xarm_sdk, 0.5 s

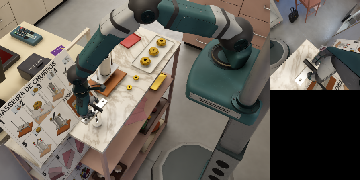R 478 309 140, -2 -60 -80, 2 80 -60, 37, tips 15 21 124, 21 72 125, 4 72 125. Base. Camera -27 812 1135, 32 -53 -78, -86 -51 0
arm.set_servo_cartesian([478.1, 308.5, 140.2, -143.0, 0.0, 178.5])
arm.set_gripper_position(323)
arm.move_thumb(15.3, 20.6, 124.1)
arm.move_index(21.1, 72.1, 125.0)
arm.move_middle(4.3, 72.1, 125.2)
base.move(0.0, 0.0, 0.0)

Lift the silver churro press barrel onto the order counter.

arm.set_servo_cartesian([478.3, 320.8, 157.6, -143.0, 0.0, 178.5])
arm.set_gripper_position(330)
arm.move_thumb(15.3, 21.1, 124.2)
arm.move_index(21.1, 73.0, 125.0)
arm.move_middle(4.3, 73.2, 125.1)
base.move(0.1, 0.0, 0.0)
